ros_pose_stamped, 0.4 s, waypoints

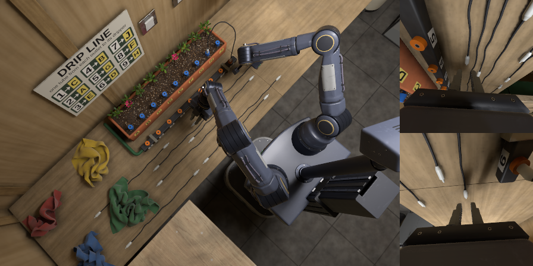R 520 -263 61, 0 -50 -87, 100 0 0, 21. L 518 170 60, 0 50 -87, -100 0 0, 21. Base. Camera 275 393 1307, 14 -15 -98, -72 -69 0
right_pose: {position: {x: 0.5203, y: -0.2632, z: 0.0609}, orientation: {x: 0.682, y: 0.685, z: -0.184, w: 0.181}}
right_gripper: {position: 0.0206}
left_pose: {position: {x: 0.5184, y: 0.1704, z: 0.0603}, orientation: {x: -0.683, y: 0.683, z: 0.183, w: 0.182}}
left_gripper: {position: 0.0206}
base: {forward: 0.0000, left: 0.0000, turn_left: 0.000}

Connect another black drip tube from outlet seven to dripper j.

right_pose: {position: {x: 0.5194, y: -0.2668, z: 0.0169}, orientation: {x: 0.683, y: 0.684, z: -0.183, w: 0.181}}
left_pose: {position: {x: 0.5189, y: 0.1698, z: 0.0159}, orientation: {x: -0.686, y: 0.680, z: 0.184, w: 0.185}}
